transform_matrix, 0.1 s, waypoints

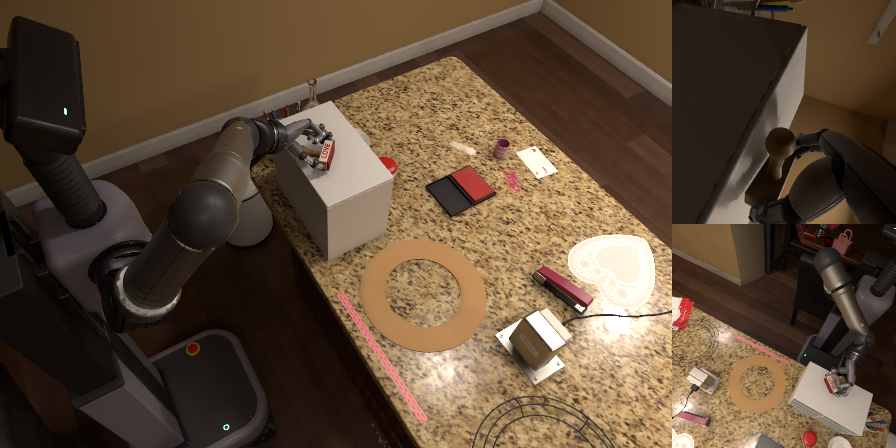R 508 -17 237, 59 -54 -60, 67 74 0, 56, tips 12 4 104, 20 73 105, 6 74 105, -9 34 50. Camera 166 -666 1026, 29 50 -82, 87 -49 0
matrix: -0.445 0.670 0.594 0.508 0.398 0.743 -0.539 -0.017 -0.802 -0.004 -0.597 0.237; gripper: 0.056; thumb: 0.012 0.004 0.104; index: 0.020 0.073 0.105; middle: 0.006 0.074 0.105; ring: -0.009 0.034 0.050

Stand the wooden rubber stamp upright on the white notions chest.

matrix: -0.471 0.669 0.575 0.508 0.421 0.743 -0.520 -0.017 -0.776 -0.003 -0.631 0.245; gripper: 0.042; thumb: 0.014 0.028 0.102; index: 0.019 0.060 0.104; middle: 0.005 0.062 0.104
